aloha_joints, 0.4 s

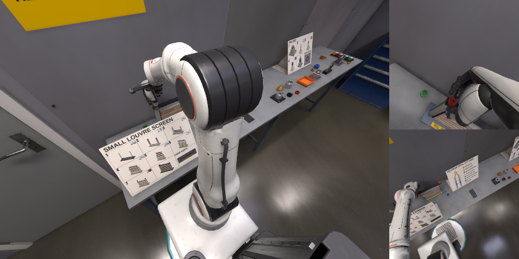R joints 6 5 114 0 29 -18, 639 -33 233, 0 -1 -100, 100 -2 0, 34, tips 21 39 176, 34 95 178, 9 94 178, -14 57 94, -30 55 84. Torso joints 538. Base. Head -34 52. Camera 4 114 778, 51 -34 -79, -56 -83 0
[0.112, 0.085, 1.987, -0.008, 0.499, -0.310, 0.25, 0.021, 0.039, 0.176, 0.034, 0.095, 0.178, 0.009, 0.094, 0.178, -0.014, 0.057, 0.094, -0.030, 0.055, 0.084, 0.538, 0.000, 0.000, 0.000, -0.592, 0.907]

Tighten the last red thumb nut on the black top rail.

[0.200, 0.132, 1.932, 0.392, 0.656, -1.061, 0.25, 0.021, 0.040, 0.176, 0.034, 0.094, 0.178, 0.009, 0.094, 0.178, -0.014, 0.057, 0.093, -0.030, 0.055, 0.084, 0.538, 0.000, 0.000, 0.000, -0.592, 0.907]
